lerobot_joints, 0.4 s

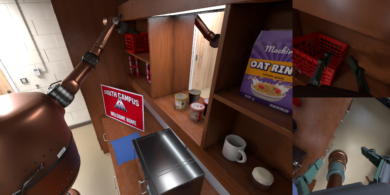R joints 63 55 -70 80 -97 79 -143, 574 -249 1166, 0 0 -100, 0 -100 0, 138. L joints 114 124 -64 51 60 -68 -1, 103 1081 1810, 44 82 -37, 88 -47 0, 62. Torso joints 729. Camera 694 -161 1885, -35 80 -49, 93 36 -7
{"right_j1.pos": 63.4, "right_j2.pos": 54.9, "right_j3.pos": -69.6, "right_j4.pos": 79.9, "right_j5.pos": -97.3, "right_j6.pos": 79.0, "right_j7.pos": -142.9, "right_grip.pos": 100, "left_j1.pos": 113.8, "left_j2.pos": 124.3, "left_j3.pos": -64.2, "left_j4.pos": 51.1, "left_j5.pos": 60.1, "left_j6.pos": -67.7, "left_j7.pos": -1.4, "left_grip.pos": 45, "t1.pos": 729.1}

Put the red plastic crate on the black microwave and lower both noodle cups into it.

{"right_j1.pos": 63.4, "right_j2.pos": 55.0, "right_j3.pos": -69.6, "right_j4.pos": 80.0, "right_j5.pos": -97.3, "right_j6.pos": 79.0, "right_j7.pos": -142.9, "right_grip.pos": 100, "left_j1.pos": 113.3, "left_j2.pos": 116.5, "left_j3.pos": -67.9, "left_j4.pos": 34.6, "left_j5.pos": 63.8, "left_j6.pos": -58.7, "left_j7.pos": -7.8, "left_grip.pos": 45, "t1.pos": 729.1}
